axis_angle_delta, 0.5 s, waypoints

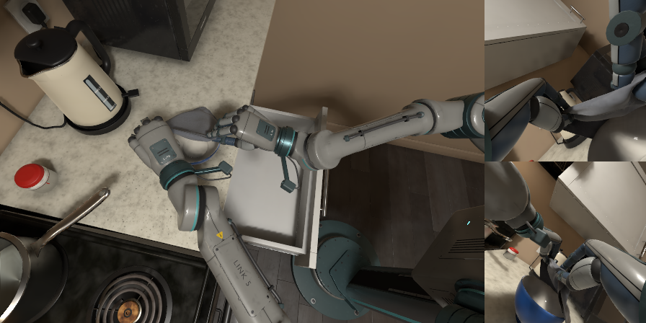R 670 306 1048, 68 44 -58, 49 31 81, 0, tips 19 47 122, 21 61 122, 4 51 124, -12 48 120, -28 50 106. L 772 396 1051, 77 -8 -63, -63 6 -78, 0, tips 17 -41 123, 21 -55 121, 5 -50 124, -13 -47 120, -28 -50 106. Camera 461 439 1480, 27 -29 -92, -66 -75 5

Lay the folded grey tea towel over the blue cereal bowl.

right position: -2.4 2.1 -3.6; rotation: -0.11 0.83 0.54 0.4; thumb: -0.1 1.7 -0.9; index: 0.0 -0.9 -0.3; middle: 0.0 -0.8 -0.5; ring: 0.0 0.0 0.0; little: 0.0 0.0 0.0
left position: -2.0 2.3 -3.8; rotation: -0.23 0.60 0.77 0.1; gripper: 0.0; thumb: 0.1 -2.1 -1.0; index: -0.1 1.1 -0.4; middle: 0.0 0.7 -0.4
